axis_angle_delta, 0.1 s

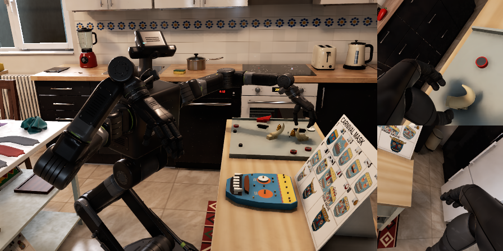R 380 -349 291, 0 0 -100, 100 0 0, 96, tips 15 -12 123, 21 106 124, 4 106 125, -13 107 122, -28 104 102. L 494 560 94, 0 -1 -100, -100 1 0, 43, tips 15 -18 125, 23 -76 126, 7 -75 126, -10 -41 66, -22 -39 60. Base. Camera 915 -985 651, -54 77 -34, 82 57 -3

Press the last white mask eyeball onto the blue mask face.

right position: 0.0 0.0 0.0
left position: -0.2 6.6 -0.9; rotation: 0.05 0.01 1.00 12.5; gripper: 4.3; thumb: 0.0 0.0 0.0; index: 0.0 0.0 0.0; ring: 0.0 0.0 0.0; little: 0.0 0.0 0.0
base: 0.0 0.0 0.0
